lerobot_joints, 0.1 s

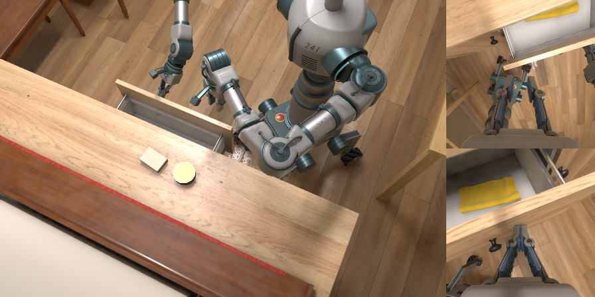R joints 93 57 -113 114 -146 44 -110, 564 -236 729, 62 17 -76, 27 -96 1, 0. L joints 100 16 -81 109 89 -100 109, 426 -13 906, 10 3 -99, 28 -96 0, 26. Torso joints 236. Base. Camera 659 594 2112, -14 -35 -93, -88 47 -5
{"right_j1.pos": 93.1, "right_j2.pos": 57.1, "right_j3.pos": -112.6, "right_j4.pos": 114.2, "right_j5.pos": -146.3, "right_j6.pos": 44.5, "right_j7.pos": -110.3, "right_grip.pos": 0, "left_j1.pos": 100.3, "left_j2.pos": 16.2, "left_j3.pos": -81.3, "left_j4.pos": 109.1, "left_j5.pos": 88.8, "left_j6.pos": -99.8, "left_j7.pos": 108.9, "left_grip.pos": 27, "t1.pos": 236.5, "forward.pos": 0.0, "left.pos": 0.0, "turn_left.pos": 0.0}

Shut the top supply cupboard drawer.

{"right_j1.pos": 92.7, "right_j2.pos": 49.2, "right_j3.pos": -110.6, "right_j4.pos": 106.1, "right_j5.pos": -143.8, "right_j6.pos": 43.6, "right_j7.pos": -110.3, "right_grip.pos": 0, "left_j1.pos": 100.3, "left_j2.pos": 16.3, "left_j3.pos": -81.3, "left_j4.pos": 109.0, "left_j5.pos": 88.8, "left_j6.pos": -99.8, "left_j7.pos": 108.8, "left_grip.pos": 27, "t1.pos": 236.4, "forward.pos": -0.1, "left.pos": -0.1, "turn_left.pos": 0.0}
